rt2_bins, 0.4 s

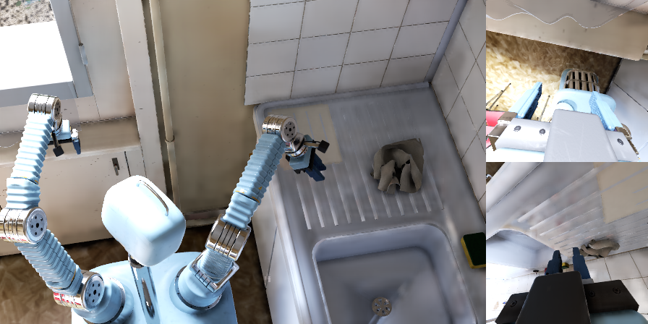R 197 -530 954, -23 -54 -81, 93 -35 -3, 24. L 424 202 892, 0 0 -100, 0 -100 0, 94. Camera -719 -84 2672, 49 -12 -86, -18 -98 3

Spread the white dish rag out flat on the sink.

0 112 77 116 110 169 207 190 128 128 128 128 128 128 0
